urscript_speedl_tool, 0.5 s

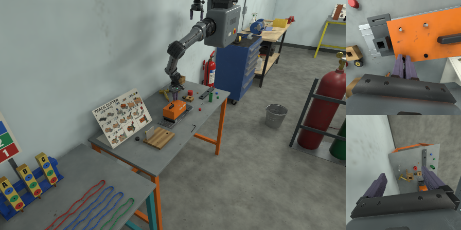R 215 436 2211, 0 100 0, 84 0 -55, 94. L 9 942 1602, 1 100 0, -80 1 -60, 9. Base. Camera 1079, -1 57 82, 100 1 0

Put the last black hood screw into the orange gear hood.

speedl(in_tool([0.000, 0.000, 0.000, 0.00, 0.00, 0.00]), a=5) # right
rq_move(0) # right
speedl(in_tool([0.000, 0.000, -0.003, -0.01, 0.00, 0.57]), a=5) # left
rq_move(234) # left
set_base([0.000, 0.000, 0.000])
